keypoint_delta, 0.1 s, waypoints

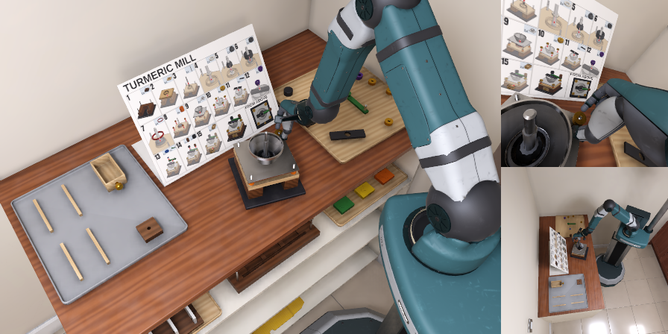R 71 927 854, -28 96 -3, -10 0 99, 20, tips 15 22 124, 15 72 126, 7 43 74. Base. Camera 1029, -1 78 62, 100 1 0

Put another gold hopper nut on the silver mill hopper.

R501490501501499495500499504t500501500i500499500m500500499 B500500500
